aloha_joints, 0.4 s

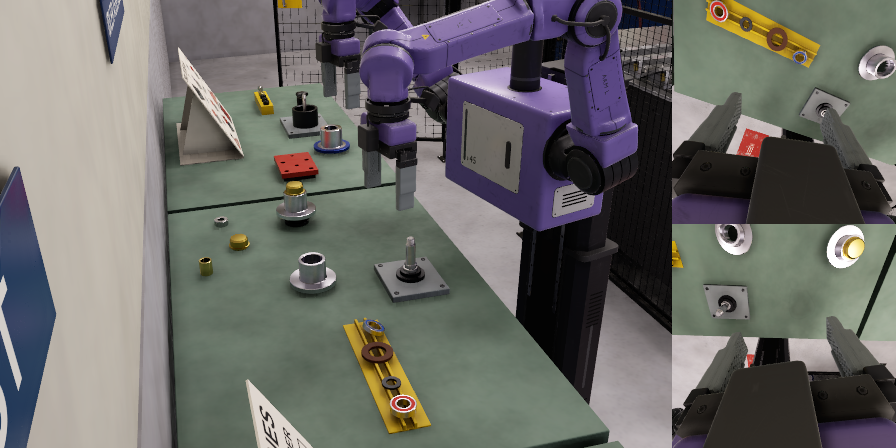R joints 159 40 57 104 99 121 -170, 390 -167 354, 0 0 -100, 0 -100 0, 94. L joints 167 3 9 90 23 -93 37, 492 207 305, 0 0 -100, 0 -100 0, 94. Torso joints 715. Base. Camera 1017 1128 766, -38 -81 -44, -90 44 -4
[2.920, 0.050, 0.152, 1.576, 0.400, -1.617, 0.638, 1.00, 2.772, 0.699, 0.997, 1.810, 1.736, 2.104, -2.960, 1.00, 0.715, 0.000, 0.000, 0.000]

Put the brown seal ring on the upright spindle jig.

[2.916, 0.047, 0.154, 1.569, 0.402, -1.622, 0.642, 1.00, 2.776, 0.706, 0.995, 1.816, 1.734, 2.105, -2.961, 1.00, 0.715, 0.000, 0.000, 0.149]
